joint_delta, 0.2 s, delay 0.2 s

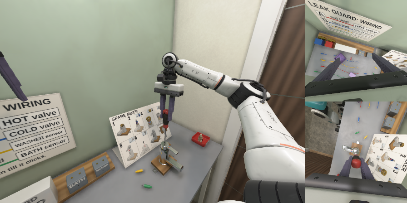R joints 137 70 -112 90 -71 111 -74, 405 -433 312, 0 5 -100, 100 9 0, 31. L joints 124 7 -81 47 98 -106 65, 567 64 458, 31 -8 -95, 33 -93 19, 128. Torso joints 391. Base. Camera 135 -66 552, 66 -67 -33, -71 -70 0

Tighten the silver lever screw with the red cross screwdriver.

R525508473522492481993469 L500499500499500500500500 T501 B500500500
